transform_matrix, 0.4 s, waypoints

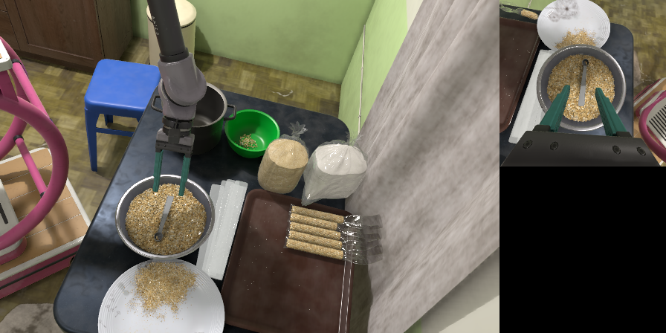R 526 -580 839, -37 -43 -82, -76 65 0, 50. Camera 250 -1116 1740, 43 44 -79, 82 -55 13
matrix: -0.535 -0.759 -0.372 0.526 -0.623 0.651 -0.433 -0.580 0.571 0.000 -0.821 0.839; gripper: 0.050

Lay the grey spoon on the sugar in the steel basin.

matrix: -0.535 -0.757 -0.375 0.542 -0.623 0.653 -0.431 -0.564 0.571 0.003 -0.821 0.923
